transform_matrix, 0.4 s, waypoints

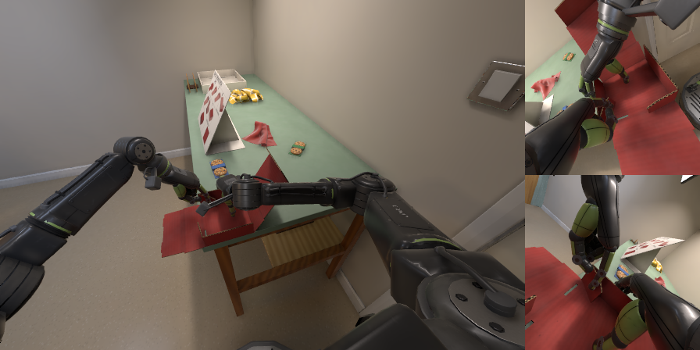R 537 -94 890, 26 3 -97, 96 9 26, 95, tips 16 -8 123, 21 97 126, 4 105 125, -12 106 122, -28 102 104. L 548 25 913, -3 21 -98, -15 97 21, 0, tips 32 -78 94, 29 -110 122, 5 -40 64, -9 -37 58, -22 -37 55. Base. Camera 99 -35 1369, 69 -30 -66, -40 -92 0
right matrix: -0.091 0.961 0.260 0.537 0.996 0.087 0.027 -0.094 0.003 0.261 -0.965 0.890; gripper: 0.095; thumb: 0.016 -0.008 0.123; index: 0.021 0.097 0.126; middle: 0.004 0.105 0.125; ring: -0.012 0.106 0.122; little: -0.028 0.102 0.104
left matrix: -0.988 -0.150 -0.031 0.548 -0.153 0.967 0.205 0.025 -0.001 0.207 -0.978 0.913; gripper: 0.000; thumb: 0.032 -0.078 0.094; index: 0.029 -0.110 0.122; middle: 0.005 -0.040 0.064; ring: -0.009 -0.037 0.058; little: -0.022 -0.037 0.055
base: 0.000 0.000 0.000

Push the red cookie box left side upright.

right matrix: -0.088 0.957 0.275 0.537 0.996 0.084 0.023 -0.094 -0.001 0.276 -0.961 0.882; gripper: 0.093; thumb: 0.018 -0.007 0.123; index: 0.021 0.096 0.127; little: -0.028 0.104 0.102
left matrix: -0.988 -0.151 -0.032 0.539 -0.155 0.966 0.205 0.051 0.000 0.207 -0.978 0.913; index: 0.029 -0.111 0.121; ring: -0.009 -0.037 0.059; little: -0.021 -0.037 0.056
